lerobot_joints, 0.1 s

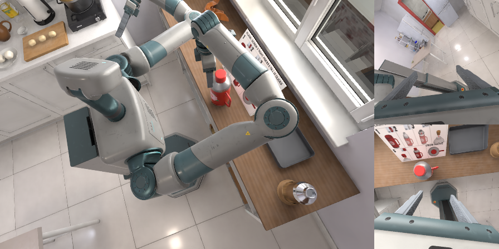R joints 107 3 -78 106 -70 98 -59, 422 100 463, 0 0 -100, -27 -96 0, 90. L joints 78 17 81 111 34 91 28, 100 566 427, -78 -44 -44, -8 77 -64, 128. Torso joints 798. Base. Camera 268 -337 1174, -2 35 -94, 92 -35 -15
{"right_j1.pos": 107.4, "right_j2.pos": 3.0, "right_j3.pos": -77.6, "right_j4.pos": 105.6, "right_j5.pos": -69.7, "right_j6.pos": 97.6, "right_j7.pos": -58.7, "right_grip.pos": 70, "left_j1.pos": 78.1, "left_j2.pos": 17.2, "left_j3.pos": 80.9, "left_j4.pos": 110.9, "left_j5.pos": 33.6, "left_j6.pos": 91.2, "left_j7.pos": 27.6, "left_grip.pos": 100, "t1.pos": 797.9, "forward.pos": 0.0, "left.pos": 0.0, "turn_left.pos": 0.0}

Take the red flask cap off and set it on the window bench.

{"right_j1.pos": 107.2, "right_j2.pos": 2.2, "right_j3.pos": -78.6, "right_j4.pos": 103.5, "right_j5.pos": -70.4, "right_j6.pos": 97.3, "right_j7.pos": -57.2, "right_grip.pos": 70, "left_j1.pos": 72.9, "left_j2.pos": 14.3, "left_j3.pos": 83.2, "left_j4.pos": 109.8, "left_j5.pos": 26.5, "left_j6.pos": 92.9, "left_j7.pos": 27.5, "left_grip.pos": 100, "t1.pos": 797.9, "forward.pos": 0.0, "left.pos": -0.1, "turn_left.pos": 0.0}
